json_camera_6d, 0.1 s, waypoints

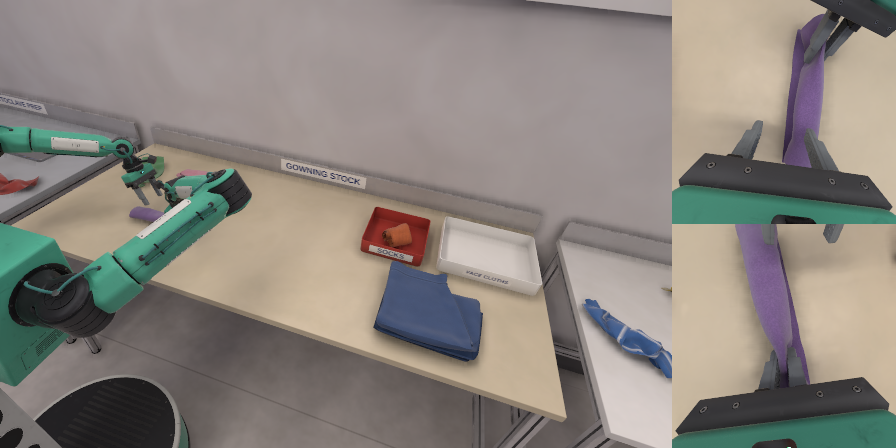R -598 -13 1352, -35 52 78, 32 -72 62, 12. L -715 -103 1381, 27 83 49, -32 56 -77, 61. Base. Camera 901, 7 -78 -62
{"right": {"position": [-0.598, -0.013, 1.352], "rotation": [-0.880, -0.467, -0.084, 0.322, -0.718, 0.616], "gripper": 0.012}, "left": {"position": [-0.715, -0.103, 1.381], "rotation": [0.910, -0.049, -0.411, -0.317, 0.556, -0.768], "gripper": 0.061}, "base": [0.000, 0.000, 0.000]}

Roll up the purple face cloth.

{"right": {"position": [-0.598, -0.012, 1.353], "rotation": [-0.881, -0.468, -0.075, 0.324, -0.710, 0.625], "gripper": 0.008}, "left": {"position": [-0.718, -0.097, 1.375], "rotation": [0.903, -0.030, -0.428, -0.322, 0.614, -0.721], "gripper": 0.064}, "base": [0.000, 0.000, 0.001]}
